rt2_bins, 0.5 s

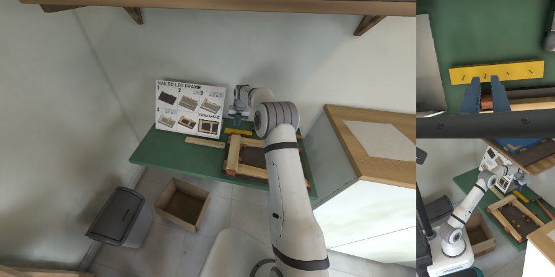R 684 374 895, 10 2 -100, 28 -96 0, 15. Base. Head 29 47. Camera -6 189 1508, 60 33 -73, 49 -87 0

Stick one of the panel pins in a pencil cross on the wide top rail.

0 129 129 124 128 128 128 221 128 128 128 128 128
